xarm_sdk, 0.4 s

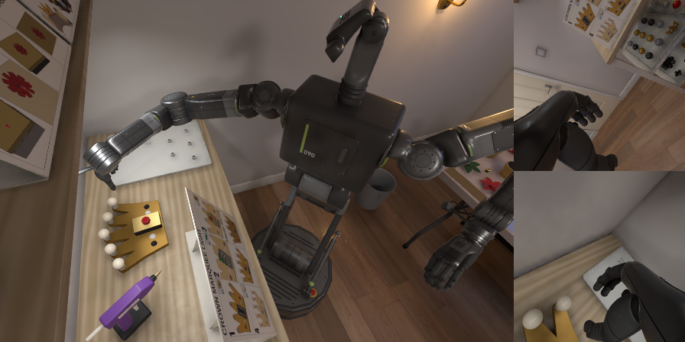R 409 -610 168, 0 0 -100, -28 -96 0, 46, tips 15 16 124, 24 77 125, 6 77 126, -10 40 66, -22 39 60. L 113 434 162, 36 27 -89, -77 63 -11, 60, tips 15 -9 124, 21 -84 125, 4 -84 125, -12 -85 122, -27 -84 111. Base. Camera 632 90 896, -58 -31 -75, -53 85 5
right.set_servo_cartesian([408.5, -609.8, 168.2, 180.0, 0.1, -16.4])
right.set_gripper_position(406)
right.move_thumb(14.5, 16.4, 124.3)
right.move_index(24.2, 77.2, 125.3)
right.move_middle(6.0, 77.1, 125.6)
right.move_ring(-9.9, 40.4, 66.4)
right.move_little(-21.7, 38.8, 59.8)
left.set_servo_cartesian([113.4, 433.9, 162.2, -172.8, 25.7, -126.2])
left.set_gripper_position(532)
left.move_thumb(15.3, -9.3, 124.4)
left.move_index(21.0, -84.5, 125.4)
left.move_middle(4.1, -84.2, 125.1)
left.move_ring(-12.4, -85.1, 121.6)
left.move_little(-26.6, -83.6, 110.7)
base.move(0.0, 0.0, 0.0)

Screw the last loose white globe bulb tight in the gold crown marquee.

finish()
